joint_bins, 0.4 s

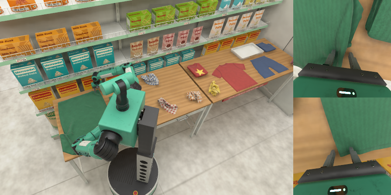R joints 42 62 -65 74 76 -64 60, 560 -547 815, 4 4 -100, 77 64 6, 48. L joints 45 -8 -111 102 -138 93 68, 188 -153 817, 4 3 -100, -77 -64 -6, 44. Torso joints 766. Base. Camera -222 634 2359, 13 -62 -77, -97 -25 4

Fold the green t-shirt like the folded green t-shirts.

130 125 128 126 125 126 130 59 130 131 129 129 129 127 126 65 128 128 128 128
